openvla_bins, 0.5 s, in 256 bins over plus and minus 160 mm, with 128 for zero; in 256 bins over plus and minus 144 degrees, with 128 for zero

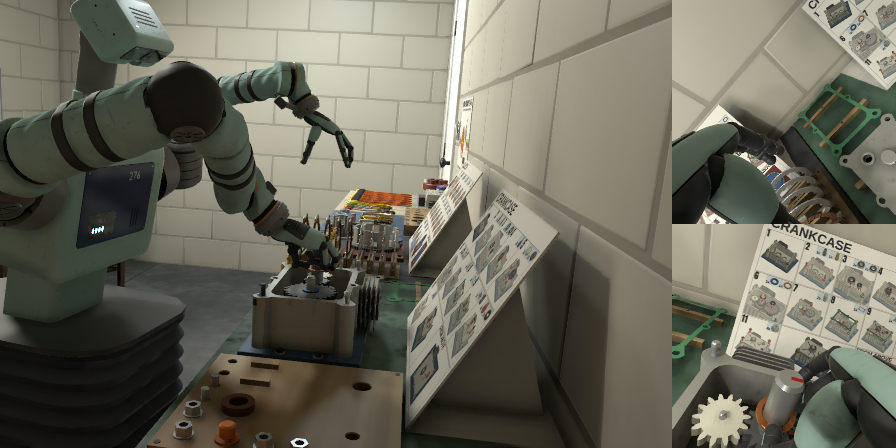R -32 82 1053, 18 80 56, 92 7 -39, 16, tips 14 19 91, 15 58 92, 5 37 55. L -23 -140 1349, -6 98 18, -99 -8 11, 81, tips 13 10 103, 18 -89 104, 3 -90 105. Camera 1241, 6 -98 -18

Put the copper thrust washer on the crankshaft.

127 141 130 128 128 128 3 128 128 128 128 128 128 128 128 128 128 128 128 128 128 128 255 128 128 128 128 128 128 128 128 128
